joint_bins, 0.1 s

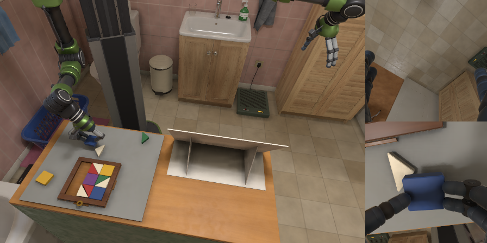R joints 10 -14 117 36 -86 117, 406 -212 60, -1 0 -100, -56 -83 0, 37, tips 0 -27 129, 12 27 131, -12 27 131. L joints 45 89 2 -29 -111 -48, 545 752 388, 10 11 -99, -99 0 -10, 126, tips 0 75 145, 12 -74 147, -12 -74 147. Torso joints 755. Base. Camera 1108 -77 897, -60 26 -75, 36 93 3

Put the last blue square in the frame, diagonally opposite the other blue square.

132 140 115 130 124 122 45 128 128 128 128 128 128 128 128 128 128 128 127 128 128 128 255 128 128 128 128 128 128 128 128 128 128 128 128 128
